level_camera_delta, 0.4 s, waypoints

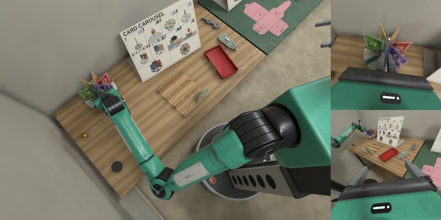R 710 730 613, -94 35 5, 7 5 100, 110. L -316 876 390, -51 64 58, 74 0 67, 8. Base. Camera 1767, 0 95 32, 100 0 0

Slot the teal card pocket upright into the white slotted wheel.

R500500500500500500500 L505478496500500500514 B500500500
